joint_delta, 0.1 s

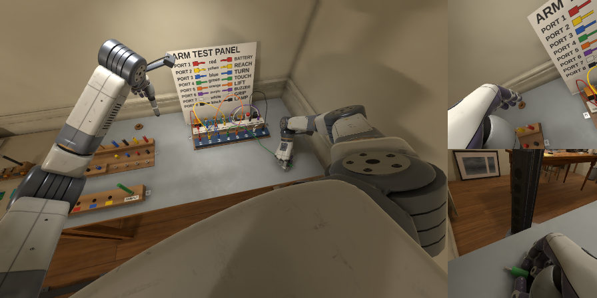R joints 45 55 -94 46 -64 87 58, 280 -510 -3, -47 -20 -86, -39 92 0, 3, tips 18 33 106, 18 59 108, 6 43 74, -10 41 65, -21 39 60. L joints 64 7 -53 88 25 -99 53, 625 -13 356, 0 0 -100, -100 0 0, 96, tips 15 12 123, 21 -106 124, 4 -106 125, -13 -107 122, -28 -104 102. Torso joints 842. Base. Camera 112 -32 740, 48 -25 -84, -46 -89 0

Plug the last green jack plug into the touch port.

R509522502537498496517497t500500500i500496500m500500501r500500499l501501500 L500500500501500500500500 B500500500
